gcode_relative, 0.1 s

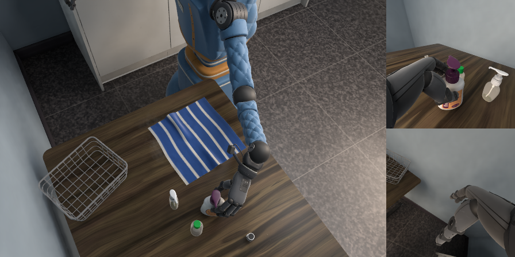R 596 52 1148, 0 0 -100, 100 0 0, 96, tips 17 -13 122, 29 106 123, 6 107 125, -18 107 121. L 516 814 847, 62 -22 -76, -47 -87 -13, 38, tips 16 -22 123, 26 -77 124, 6 -76 125, -15 -72 121. Camera 765 1052 1905, -26 -42 -87, -87 50 2

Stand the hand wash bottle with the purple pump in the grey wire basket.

T2 G91 G1 X0.1 Y0.1 Z14.0 A0.0 B0.0 C0.0 S23.7
T2 M100 (thumb) -1.1 7.8 2.0
T2 M100 (index) 0.0 -3.9 0.2
T2 M100 (middle) 0.0 -2.0 0.1
T2 M100 (ring) 0.0 -1.9 -0.1
